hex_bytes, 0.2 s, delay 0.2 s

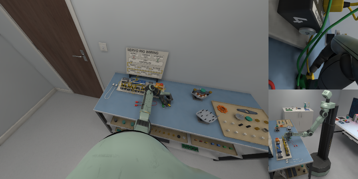R 332 761 459, 44 67 -59, 82 -4 57, 8, tips 19 37 148, 21 75 150, 8 52 89, -14 48 80. Base. Head -8 50. Camera 778, 0 76 65, 100 0 0

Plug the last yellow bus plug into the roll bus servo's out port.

800800800800800800FF67FA8138008077E1801800800800800800800800800800800800
